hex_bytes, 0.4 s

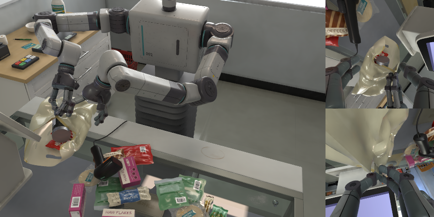R -377 686 848, -13 70 -70, 93 -16 -34, 0, tips 0 -4 146, 12 5 147, -12 4 146. L -259 651 779, -50 86 -5, -83 -49 -27, 85, tips 0 51 146, 12 -50 147, -12 -50 147. Camera 1785, 2 61 79, 100 -3 0

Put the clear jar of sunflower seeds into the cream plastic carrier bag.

6BF8989818AC84175AFFF8008008008008008008008008009157015A57E581E7F154D800800800800800800800800800
